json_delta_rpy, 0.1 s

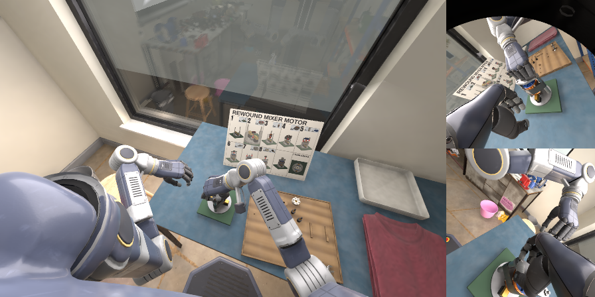R 339 146 133, 0 0 -100, -26 97 0, 0, tips 18 37 105, 19 57 109, 6 44 72, -10 40 65, -21 40 58. L 350 286 154, 10 -18 -98, -46 87 -21, 19, tips 15 -30 125, 21 -64 125, 4 -65 126, -12 -65 122, -28 -67 109. Base. Camera 105 28 764, 60 22 -77, 34 -94 0

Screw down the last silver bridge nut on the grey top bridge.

{"right": {"grip": 0.02, "thumb": {"thumb_x": 0.3, "thumb_y": -1.6, "thumb_z": -0.1}, "index": {"index_x": -0.3, "index_y": 2.3, "index_z": 0.1}}}
